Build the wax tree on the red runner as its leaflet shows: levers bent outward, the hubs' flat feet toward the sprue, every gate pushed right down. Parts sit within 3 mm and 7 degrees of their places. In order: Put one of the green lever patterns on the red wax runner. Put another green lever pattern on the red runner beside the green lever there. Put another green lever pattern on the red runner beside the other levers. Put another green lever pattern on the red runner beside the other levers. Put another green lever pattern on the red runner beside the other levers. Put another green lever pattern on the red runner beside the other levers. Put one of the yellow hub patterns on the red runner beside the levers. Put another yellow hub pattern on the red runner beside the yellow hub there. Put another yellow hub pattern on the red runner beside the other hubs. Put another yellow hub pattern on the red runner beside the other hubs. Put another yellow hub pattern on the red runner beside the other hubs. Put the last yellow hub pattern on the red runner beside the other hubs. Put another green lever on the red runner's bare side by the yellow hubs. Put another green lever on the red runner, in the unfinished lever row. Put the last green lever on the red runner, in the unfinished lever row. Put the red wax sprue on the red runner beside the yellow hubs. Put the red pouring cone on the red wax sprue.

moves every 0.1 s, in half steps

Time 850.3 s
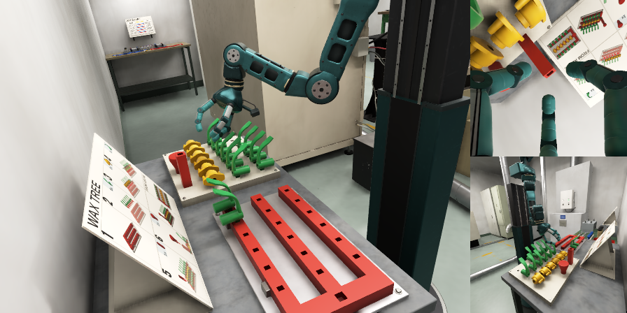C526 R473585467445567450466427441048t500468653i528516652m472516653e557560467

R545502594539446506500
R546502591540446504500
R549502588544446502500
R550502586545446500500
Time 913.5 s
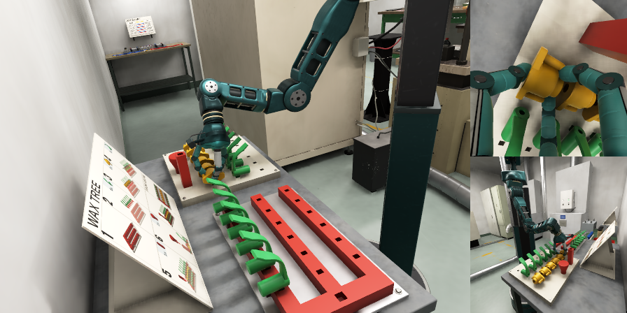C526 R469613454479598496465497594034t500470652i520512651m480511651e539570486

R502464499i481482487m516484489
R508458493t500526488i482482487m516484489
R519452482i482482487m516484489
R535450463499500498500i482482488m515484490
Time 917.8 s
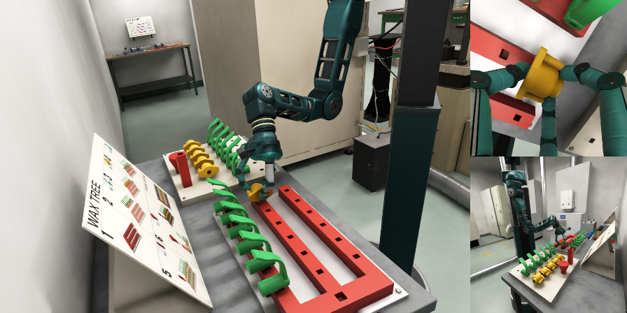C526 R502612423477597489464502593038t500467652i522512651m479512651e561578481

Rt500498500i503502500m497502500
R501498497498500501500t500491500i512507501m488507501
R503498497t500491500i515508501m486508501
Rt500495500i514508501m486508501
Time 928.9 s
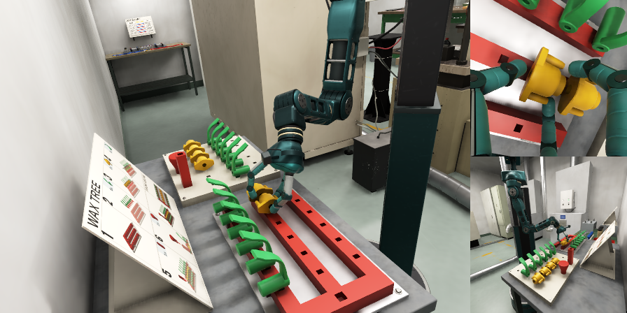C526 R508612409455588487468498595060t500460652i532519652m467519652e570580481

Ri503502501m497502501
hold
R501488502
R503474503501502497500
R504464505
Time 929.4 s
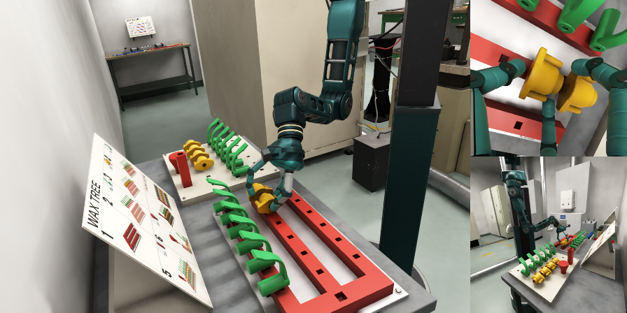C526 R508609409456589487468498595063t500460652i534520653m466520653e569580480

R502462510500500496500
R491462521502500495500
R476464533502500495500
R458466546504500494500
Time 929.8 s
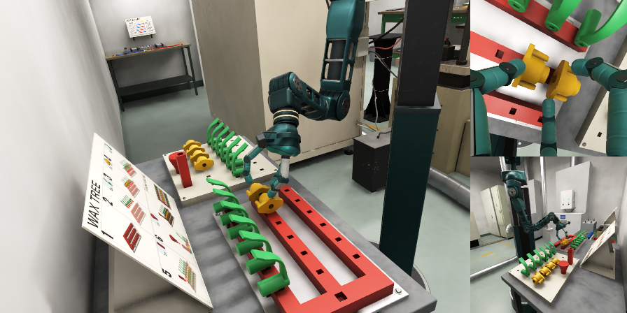C526 R508602412458590488469498595063t500460652i534520653m466520653e566579479

R442468561504500494500
R431470572505500496500
R425476578506498498500
R424482581
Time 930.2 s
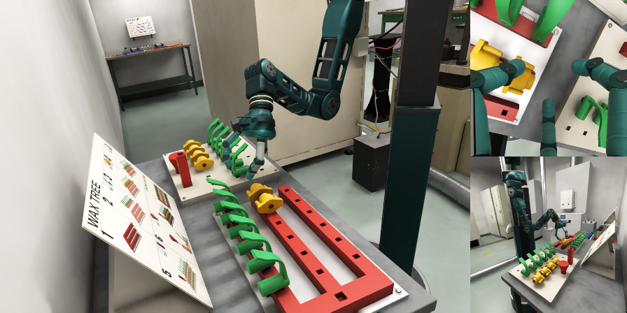C526 R494595427461592490468496595063t500460652i534520653m466520653e558577479

R426490585504498499500
R431496587503498501500
R431502589
R437508591501498502500
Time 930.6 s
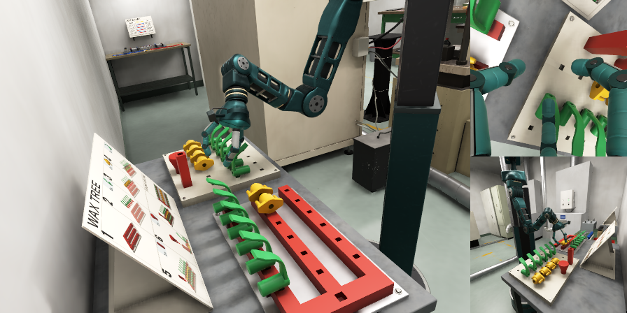C526 R479594445461592491466495594063t500460652i534520653m466520653e549575484

R439514592499498503500
R444520594499498503500
R447524596498498505500
R454528591498500505500
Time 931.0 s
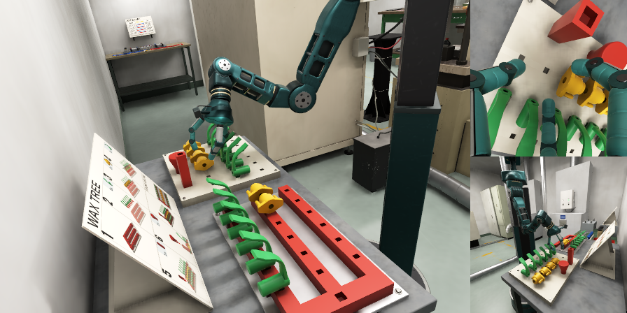C526 R467598465460591489464496593063t500460652i534520653m466520653e544573492

R459528582498500505500
R470522565498500505500
R481516544
R490508523
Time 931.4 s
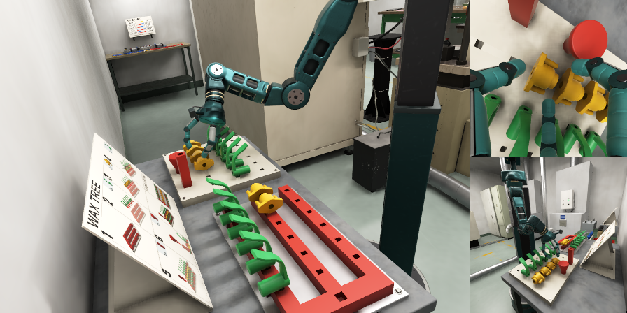C526 R460603479457589487464497593063t500460652i534520653m466520653e541572498

R497502508
R501500502
hold
hold
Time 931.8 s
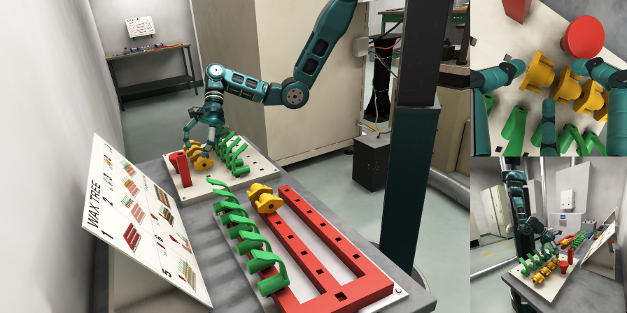C526 R460603480457589487464496593063t500460652i534520653m466520653e541571498

R505506502
R512516504497502499500
R517526504
R516532502
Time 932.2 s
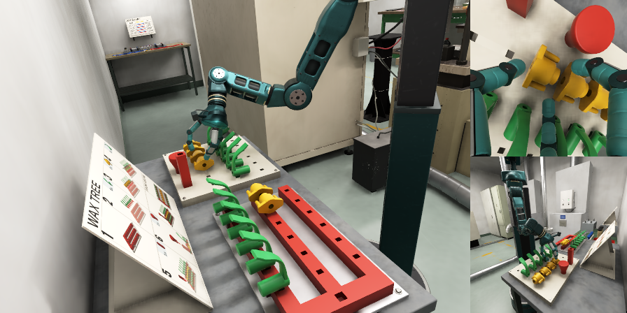C526 R462607480457589486465498594063t500460652i534520653m466520653e544573498

R502532499
R490530495
R483526494501500502500
R488524496
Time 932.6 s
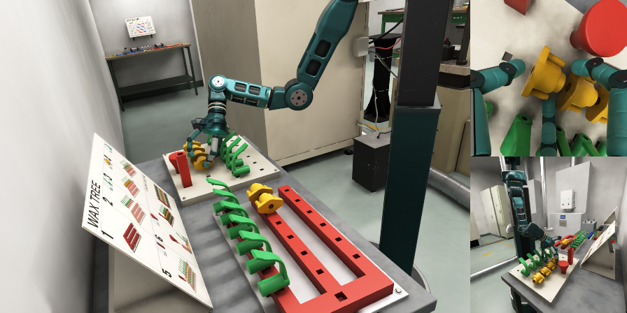C526 R460613480457589487465497594063t500460652i534520653m466520653e544573498

R494516500501500502500
hold
hold
R500500500
Ri499499500m501499500
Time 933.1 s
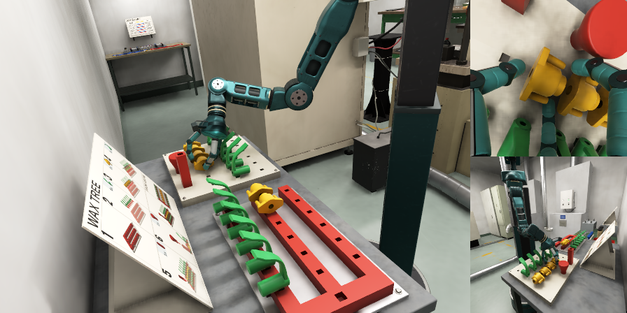C526 R460615480456589487465497594063t500460652i534520653m466520653e544573498

Rt500504500i496497500m504497500
hold
Rt500504500i496497500m504497500
Rt500504500i496497500m504497500
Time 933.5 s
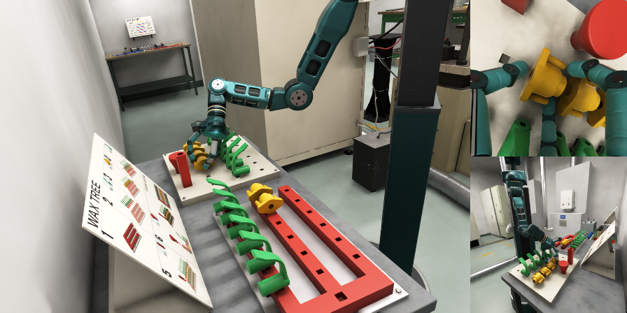C526 R460615480456589487465497594053t500464652i530517652m470517652e544573498

Rt500504500i496497500m504497500
Rt500504500i496497500m504497500
R498500501t500504500i496497500m504497500
Rt500504500i496497500m504497500
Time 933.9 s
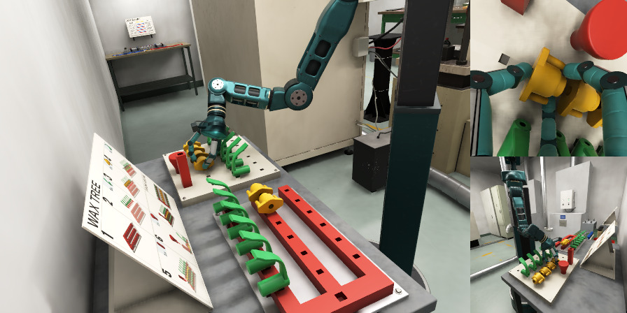C526 R460615480456589487465497594042t500469652i525514653m475514653e544573498

Rt500504500i496497500m504497500
Rt500499500i495497500m501500500
R501500502t500505498i493496497m507496497
Rt500514494i483490491m518490491
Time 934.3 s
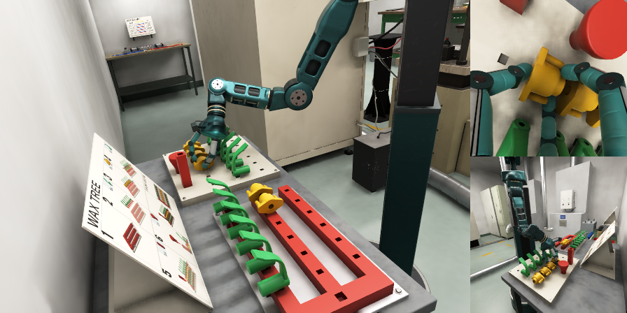C526 R460615480456589487465497594038t500470652i522513652m477513652e544573498

R501500502t500523491i475485485m527485485
R501500502t500523490i475485484m525485485
Rt500523490m523486486
R501498502t500519492i480488489m518489490
Rt500516494i483489491m515490492
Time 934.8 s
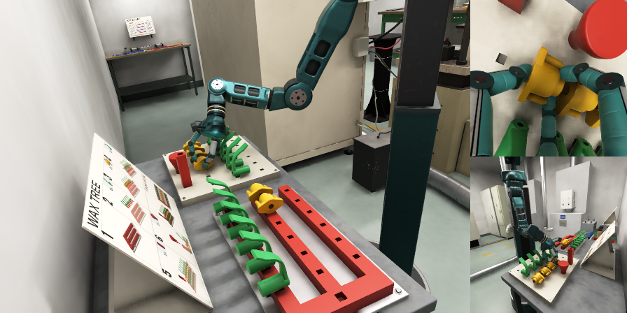C526 R459615480456589487465497594033t500472651i520512651m481511651e544573498

Rt500517494i482488490m516490491
Rt500518493i482488490m516489491
Rt500516494i484489491m514490492
Ri484489492m514490493
Ri484489492m514490493
Ri485488491m514490492
R503498501i485488491m514489492
Ri485488491m514489492
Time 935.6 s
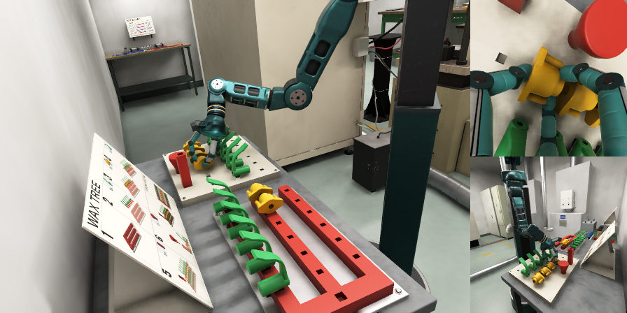C526 R460614480456589487465497594034t500471652i520512652m480511651e544573498

Ri485488491m514489492
Rt500518493i483487490m516488491
Rt500520492i480485488m519486489
R503496501t500523490i477483485m522484486
R503486501i477483485m521484486
R502474499t500522490i478483485m521484486
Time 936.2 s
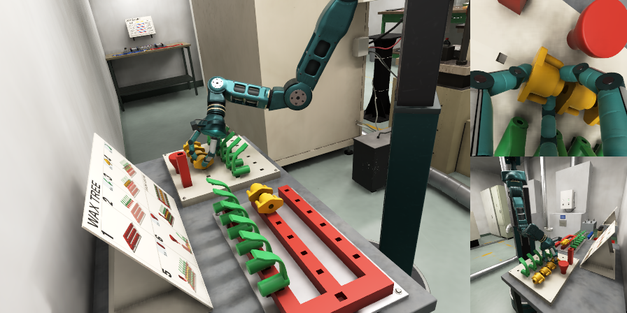C526 R460614480456589487465497594033t500472651i520512652m481511651e544573498

R502464499i478483485m521484486
R505458496501498497500t500521491i479483486m520485487
R512452480503498497500t500515495i486486492m512488493
R523450459503496492500i486486491m512488493
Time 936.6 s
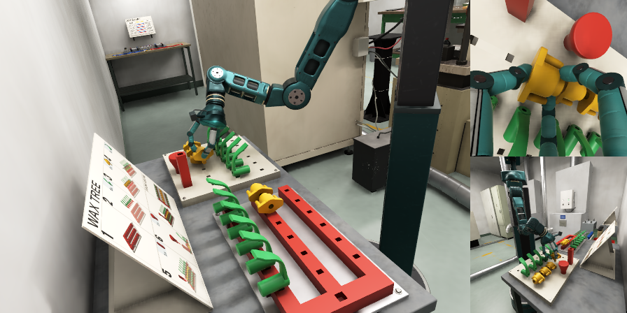C526 R461604478458590488464496593033t500471651i520512652m480511651e542572498

R535452435506494489500i486486491m512488492
R545454418508494488500t500517494i486486492m512488493
R553460409507496491500i486486492m512488493
R554468406506498493500i486486492m512488493
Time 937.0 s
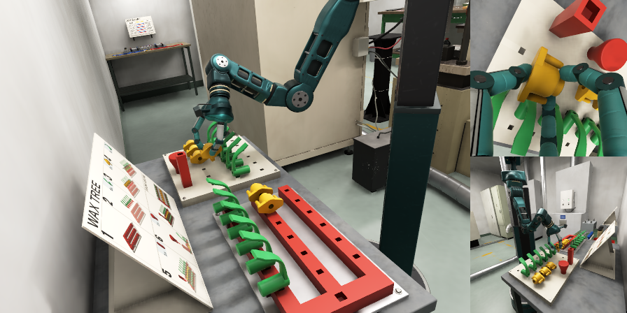C526 R470596464464593491461494592033t500471652i520512652m480511651e542572491

R555476404505500496500i487486491m512488492
R555482404506502498500i487486491m512488493
R555486404502504499500i487485491m512488493
R555488404501506502500i487485491m512488493
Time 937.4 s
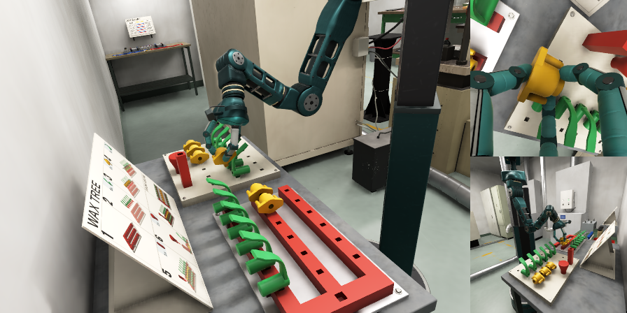C526 R481592444465594495462491592033t500471652i520512652m480511651e546573482

R557490405500506504500i487485491m511488493
R559494404498504505500i487485491m511488493
R560500406496504506500i487485491m511488493
R560504406494504507500i487485491m511488493
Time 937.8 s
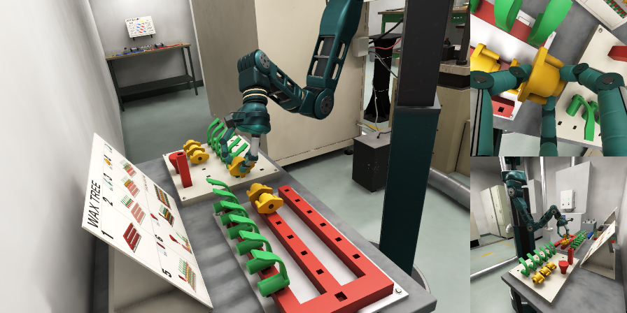C526 R494591422461592496467491594033t500471652i520512652m480511651e553574474

R563510407492502507500i487485491m511487493
R562518412491500505500t500517493i487484491m512487493
R560528421491500505500t500519492i484483489m514485491
R554536434491500505500t500522491i481481487m517484489
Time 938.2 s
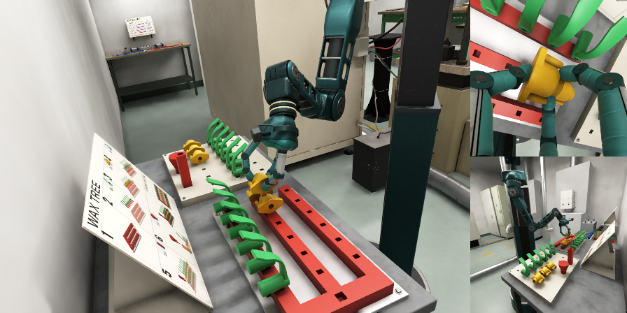C526 R507595404457590491468494595033t500472651i520512652m480511651e561575470

R546548448491498505500t500522490i480481485m518483488
R535552463493498505500i480481485m518483488
R520546479494498502500i480480485m518483488
R510532492i480480485m518483488
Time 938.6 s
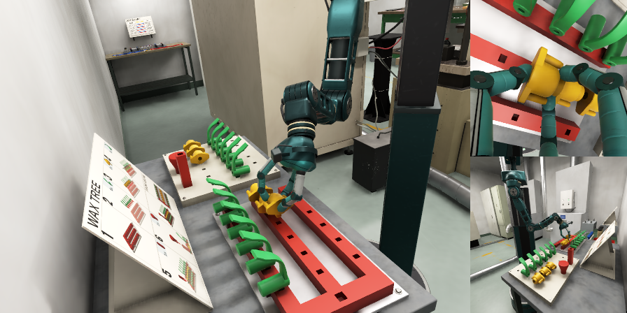C526 R513605397455589488468497595033t500472651i520512652m481511651e567577472

R502516499t500521491i481481486m517484489
R500506500t500515494i488484491m509488494
Ri488484491m509488494
Rt500516494i488484491m510487494
R500500500501500502500t500520492i483482488m514484491
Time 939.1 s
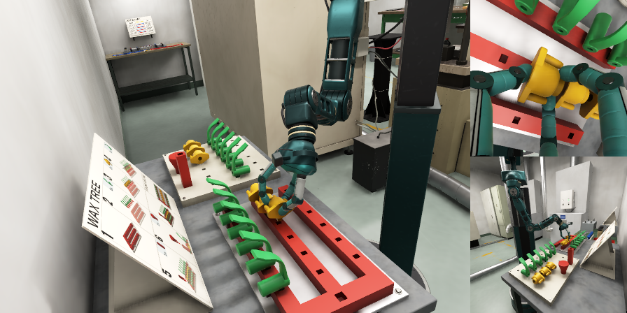C526 R513606397455589487467497594033t500472651i520512651m480511651e567578472

R500502500501500504500t500522491i481480486m517483489
R500506500502500506500i481480486m517483489
R500506500i481480486m516483489
R500506500t500516494i489484491m508487494
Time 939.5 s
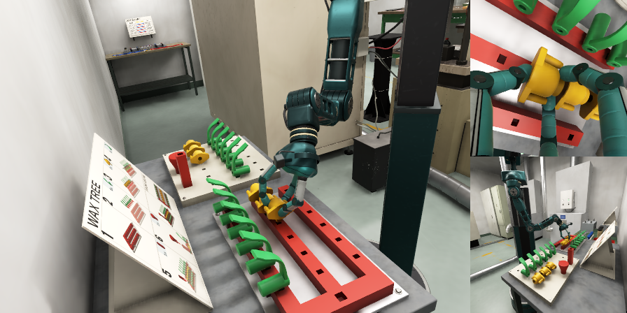C526 R513607397453587488467495594033t500472651i520512651m480511651e568578473

R500508500i489484491m508487494
R500510500i488483491m509487494
R500512500t500519493i485482490m512485492
R500512500t500521491i483480487m515483490
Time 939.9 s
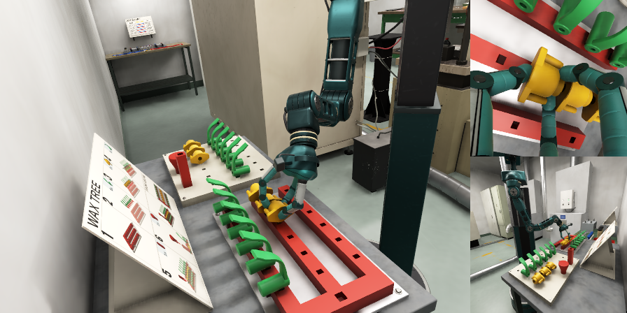C526 R513609397453587488467495594033t500472651i520512651m480511651e568578473

R501512502t500522490i481479486m516483489
R501512502i481479486m516483489
R500512500i481479486m516483489
Ri481479486m516483489
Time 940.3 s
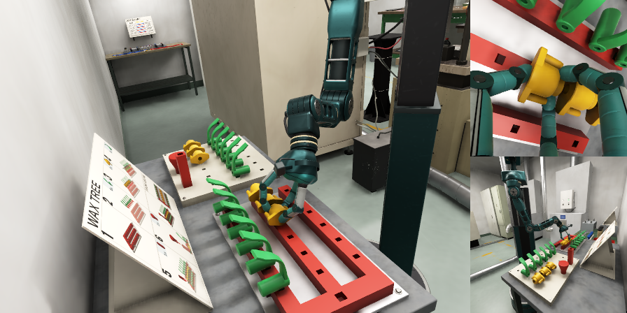C526 R513612397453587488467495594033t500472651i520512651m480511651e569578474

Rt500522491i481479486m516483490
Ri481479486m515483490
Ri481479486m515483490
Rt500518493i483485489m514488492
Rt500507498i494493497m505494498
R500500500t500499500i501500500m499500500
